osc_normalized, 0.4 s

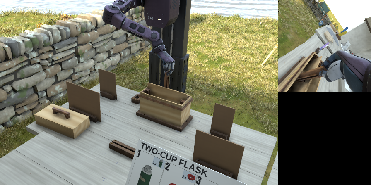R 370 215 257, 21 4 -98, 8 99 6, 1, tips 13 32 104, 19 45 105, 5 46 105, -9 36 47, -18 35 42. Base. Camera 1593 778 893, -75 -45 -49, -52 86 1

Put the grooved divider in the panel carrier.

[-0.003, 0.000, -0.094, 0.000, 0.000, 0.000, 1.00, 0.000, 0.000, 0.000, 0.000, 0.000, 0.000, 0.000, 0.000, 0.000, 0.000, 0.000, 0.000, 0.000, 0.000, 0.000, 0.000, 0.000, 0.000]
